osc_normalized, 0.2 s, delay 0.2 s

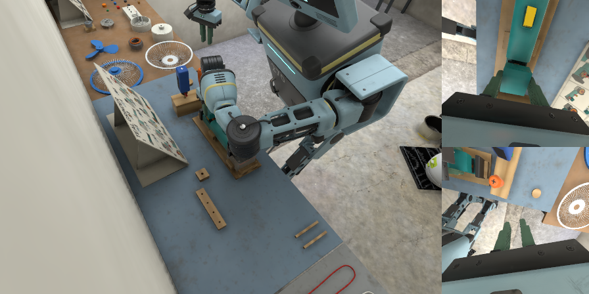R 289 -326 269, 0 0 -100, 57 -82 0, 20. L 355 -106 100, 0 0 -100, 99 14 0, 50. Base. Camera 633 588 861, -25 -54 -81, -92 39 3

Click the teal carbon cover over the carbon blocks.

[0.000, 0.000, 0.000, 0.000, 0.000, 0.000, 0.63, 0.002, 0.005, -0.024, 0.000, 0.000, 0.014, 0.23, 0.000, 0.000, 0.000]
